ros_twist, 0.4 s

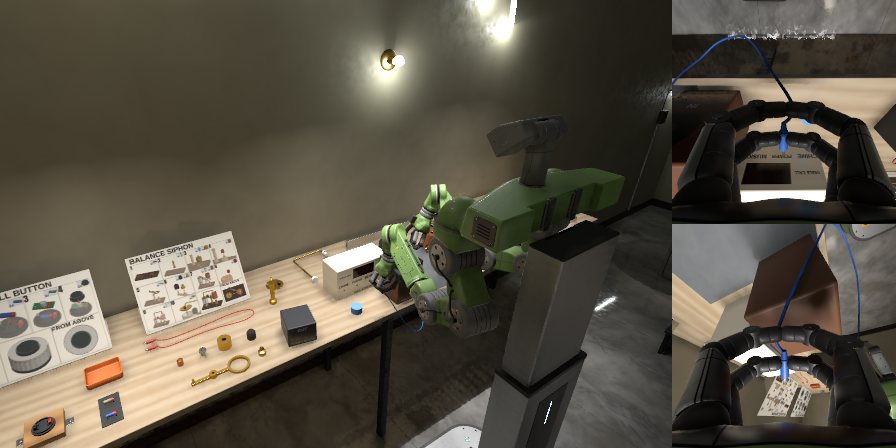R 556 -73 218, 16 39 -90, -92 39 0, 0, tips 18 -6 129, 18 3 129, -18 10 129, -18 -10 129. L 454 129 142, 14 1 -99, 1 100 1, 0, tips 19 6 129, 18 -3 130, -18 -10 129, -18 10 129. Base. Camera -555 973 1085, 76 -47 -45, -53 -85 -1

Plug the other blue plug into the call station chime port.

right_twist: {linear: {x: 0.038, y: 0.124, z: -0.016}, angular: {x: 0.00, y: 0.00, z: 0.59}}
right_gripper: {position: 0.000}
right_thumb: {thumb_x: 0.000, thumb_y: 0.002, thumb_z: 0.000}
right_index: {index_x: 0.000, index_y: 0.000, index_z: 0.000}
right_middle: {middle_x: 0.000, middle_y: -0.004, middle_z: -0.001}
right_ring: {ring_x: 0.000, ring_y: 0.000, ring_z: 0.000}
left_twist: {linear: {x: -0.086, y: -0.230, z: -0.080}, angular: {x: -0.01, y: 0.20, z: -0.03}}
left_gripper: {position: 0.001}
left_thumb: {thumb_x: 0.000, thumb_y: 0.000, thumb_z: 0.000}
left_index: {index_x: 0.000, index_y: 0.000, index_z: 0.000}
left_middle: {middle_x: 0.000, middle_y: 0.000, middle_z: 0.000}
left_ring: {ring_x: 0.000, ring_y: 0.000, ring_z: 0.000}
cmd_vel: {linear: {x: 0.000, y: 0.000}, angular: {z: 0.000}}
